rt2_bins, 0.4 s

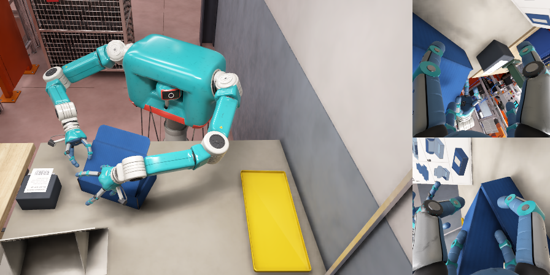R 525 -121 113, 50 69 -52, -83 20 -53, 67, tips 0 -40 123, 40 0 123, 0 41 123, -41 0 123. L 611 21 150, 15 -73 -67, 94 31 -13, 126, tips 0 72 123, 71 0 123, 0 -72 123, -72 0 124. Base. Camera 1076 605 1061, -67 -26 -70, -43 90 7

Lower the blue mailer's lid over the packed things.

0 128 128 128 128 128 128 118 128 128 128 128 128 128 128 128 128 128 128 128 120 119 109 128 128 128 0 128 128 128 128 128 128 128 128 128 128 128 128 128 128 128
